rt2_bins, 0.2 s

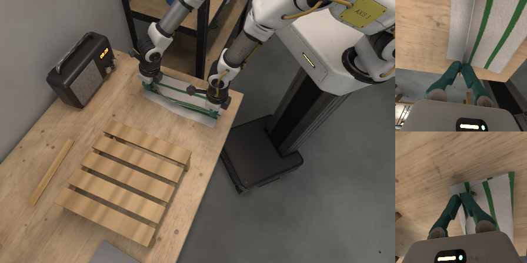R 588 -166 50, 14 -11 -98, -76 -64 -3, 2. L 411 31 55, 1 0 -100, -76 -65 0, 1. Camera 658 425 771, -20 -42 -88, -92 38 3

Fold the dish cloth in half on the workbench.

0 124 125 133 128 128 128 249 126 126 132 128 128 128 254
